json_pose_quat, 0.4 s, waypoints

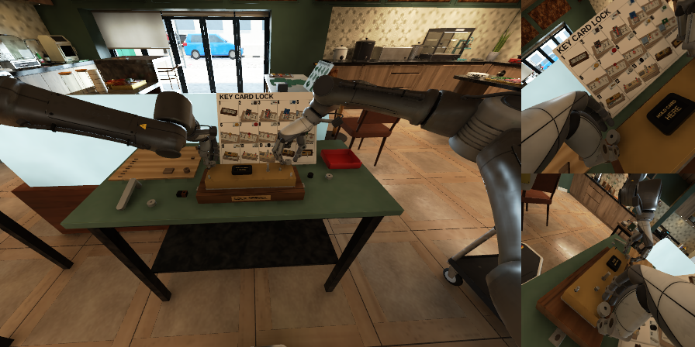R 659 -135 100, 2 0 -100, -9 100 0, 32, tips 15 26 134, 25 75 136, 7 75 136, -11 43 71. L 661 141 100, -1 -1 -100, -99 15 1, 33, tips 15 -26 134, 26 -75 135, 7 -75 135, -11 -43 71. Base. Camera 142 -4 443, 79 -4 -62, -6 -100 0
{"right": {"position": [0.659, -0.135, 0.100], "rotation": [0.010, -0.043, 0.999, -0.002], "gripper": 0.032, "thumb": [0.015, 0.026, 0.134], "index": [0.025, 0.075, 0.136], "middle": [0.007, 0.075, 0.136], "ring": [-0.011, 0.043, 0.071]}, "left": {"position": [0.661, 0.141, 0.100], "rotation": [0.005, 0.651, -0.759, -0.001], "gripper": 0.033, "thumb": [0.015, -0.026, 0.134], "index": [0.026, -0.075, 0.135], "middle": [0.007, -0.075, 0.135], "ring": [-0.011, -0.043, 0.071]}, "base": [0.000, 0.000, 0.000]}

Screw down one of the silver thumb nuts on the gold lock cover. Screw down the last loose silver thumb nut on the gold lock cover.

{"right": {"position": [0.659, -0.134, 0.098], "rotation": [0.001, -0.386, 0.923, -0.001], "gripper": 0.033, "thumb": [0.014, 0.026, 0.135]}, "left": {"position": [0.662, 0.140, 0.099], "rotation": [0.002, 0.873, -0.488, -0.002], "index": [0.025, -0.076, 0.135], "middle": [0.007, -0.076, 0.135]}}
